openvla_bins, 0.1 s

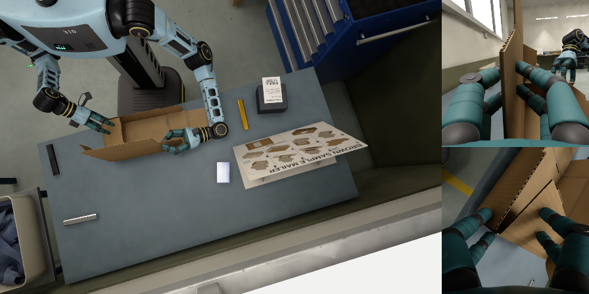R -477 -90 1044, 60 34 72, 64 34 -69, 59, tips 19 -37 131, 19 38 131, -19 38 131, -19 -38 131. L -211 -9 946, -91 26 -31, -32 -93 18, 0, tips 18 6 130, 19 -8 131, -19 -6 131, -19 7 130. Base. Camera 1110, 0 -13 -99

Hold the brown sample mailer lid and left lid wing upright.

129 128 129 127 122 128 132 128 128 128 128 128 128 128 128 128 128 128 128 128 127 128 128 128 128 0 128 128 128 128 128 128 128 128 128 128 128 128 128 128 128
